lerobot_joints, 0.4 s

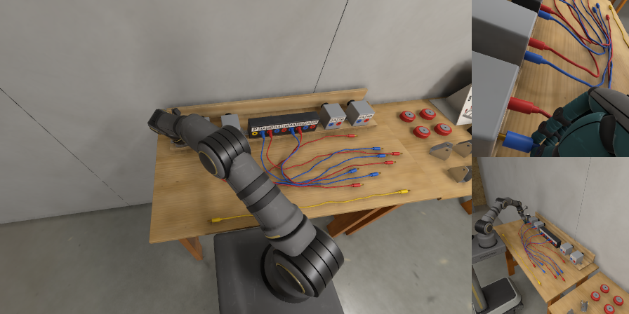R joints -33 59 4 60 -30 79 165, 527 218 904, 34 7 -94, -36 -91 -20, 2, tips 13 30 105, 21 43 106, 6 47 106. Torso joints 591. Base. Head -9 55. Camera 10 149 1552, 57 -9 -82, -15 -99 0
{"j1.pos": -33.1, "j2.pos": 58.9, "j3.pos": 4.1, "j4.pos": 60.0, "j5.pos": -29.7, "j6.pos": 78.8, "j7.pos": 165.1, "grip.pos": 3, "thumb_x.pos": 12.5, "thumb_y.pos": 30.1, "thumb_z.pos": 105.1, "index_x.pos": 20.7, "index_y.pos": 43.0, "index_z.pos": 105.6, "middle_x.pos": 5.7, "middle_y.pos": 47.1, "middle_z.pos": 106.1, "t1.pos": 590.5, "forward.pos": 0.0, "left.pos": 0.0, "turn_left.pos": 0.0, "pan.pos": -8.6, "tilt.pos": 54.9}

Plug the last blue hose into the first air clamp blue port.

{"j1.pos": -32.4, "j2.pos": 63.0, "j3.pos": 3.8, "j4.pos": 52.6, "j5.pos": -29.7, "j6.pos": 81.2, "j7.pos": 162.7, "grip.pos": 0, "thumb_x.pos": 13.7, "thumb_y.pos": 39.9, "thumb_z.pos": 102.3, "index_x.pos": 19.3, "index_y.pos": 38.4, "index_z.pos": 103.9, "middle_x.pos": 5.2, "middle_y.pos": 41.4, "middle_z.pos": 103.6, "t1.pos": 590.5, "forward.pos": 0.0, "left.pos": 0.0, "turn_left.pos": 0.0, "pan.pos": -8.6, "tilt.pos": 54.9}
